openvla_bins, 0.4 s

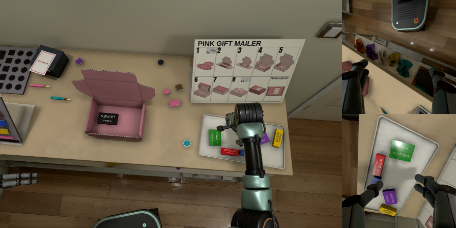R 252 70 936, 8 29 95, -26 -92 31, 67, tips 0 -43 146, 12 41 147, -12 42 147. L -561 256 881, 46 23 86, -87 30 38, 126, tips 0 75 145, 12 -74 147, -12 -74 147. Base. Camera 1004, 0 -34 -94

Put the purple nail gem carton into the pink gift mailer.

215 135 129 124 129 114 138 128 128 128 128 128 128 128 128 128 128 128 128 128 128 128 255 128 128 128 128 128 128 128 128 128 128 128 128
